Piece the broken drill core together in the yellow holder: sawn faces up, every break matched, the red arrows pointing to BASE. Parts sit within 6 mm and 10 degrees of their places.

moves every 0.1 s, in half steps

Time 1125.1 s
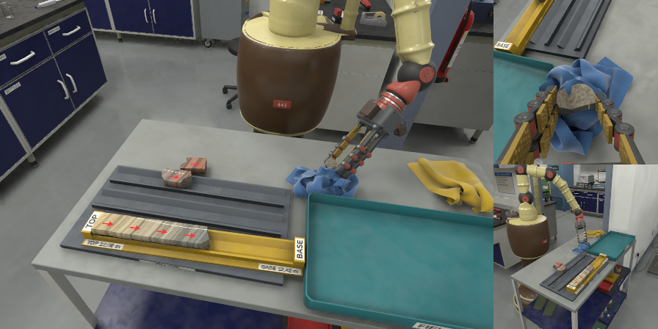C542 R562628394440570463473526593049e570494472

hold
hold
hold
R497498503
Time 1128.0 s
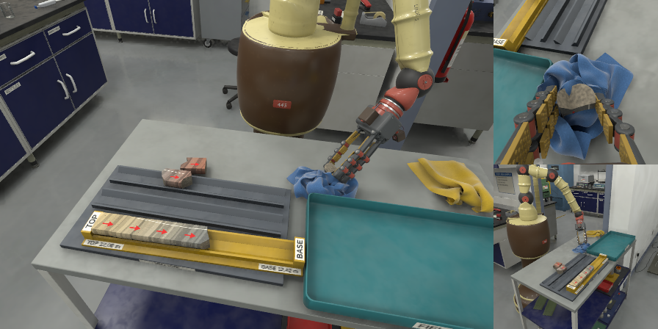C542 R562632394439570463474527593049e572496469

R499504502
R499506502
hold
R499506502
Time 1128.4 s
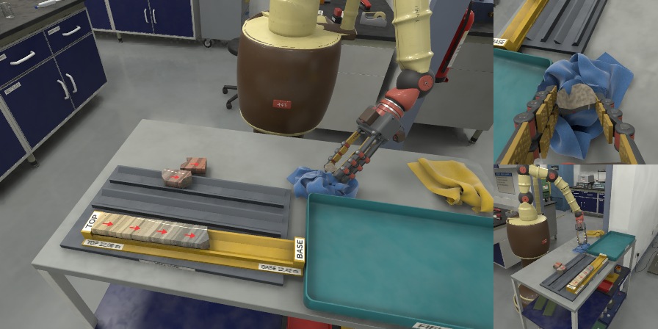C542 R563632394439570463474527593049e573497468

hold
R497506503
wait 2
R496508502
hold
R495510503
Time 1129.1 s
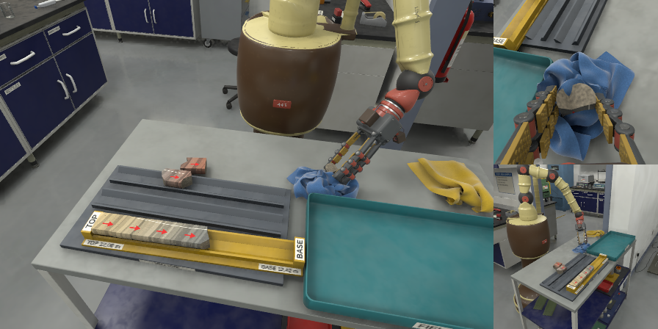C542 R563633394439570463474527593049e573497468

R496508505
R496510505
hold
R495508503
hold
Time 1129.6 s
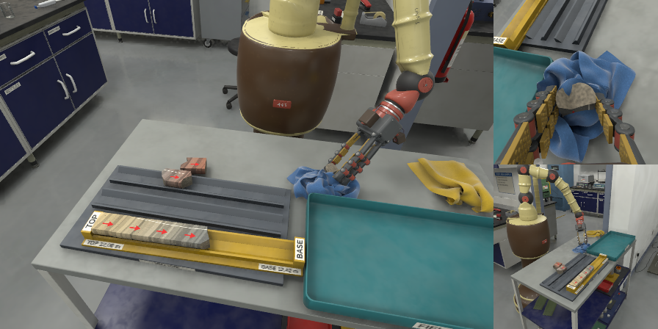C542 R563633393439570462474527593049e573498468

hold
hold
R496510505
hold
R497512503
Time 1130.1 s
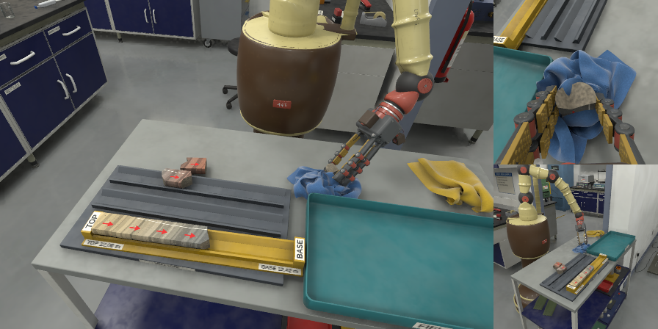C542 R563634393439570462474527593049e573498468

hold
R497510503
hold
Re508502481
hold
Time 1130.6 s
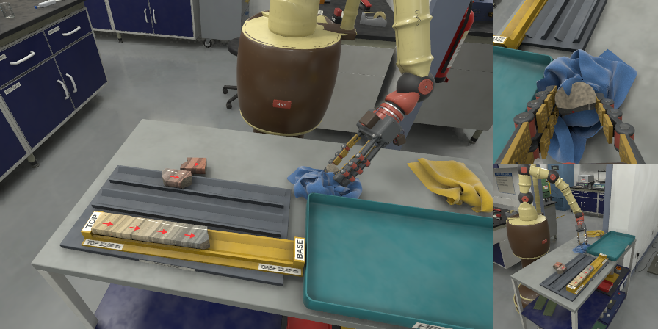C542 R563634393439569462474527593049e574498467

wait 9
R496508505
hold
R496510505
hold
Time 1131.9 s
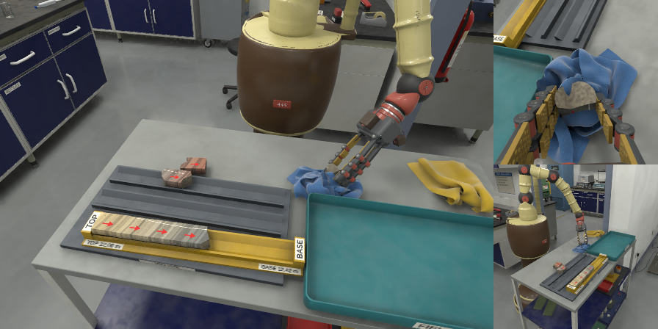C542 R563635393439570463474527593049e574498466

R496512505
R496514505
R496514505
R496514507
